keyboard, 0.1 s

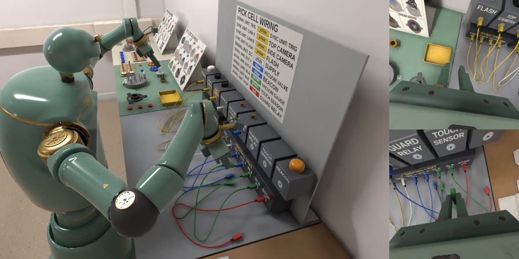R 96 553 591, 40 91 12, 28 0 -96, 12. L -184 486 1225, 48 87 14, 28 0 -96, 22. Camera 742, 0 58 81, 100 0 0

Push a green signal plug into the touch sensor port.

R> d13 f3 i1 l3 x12
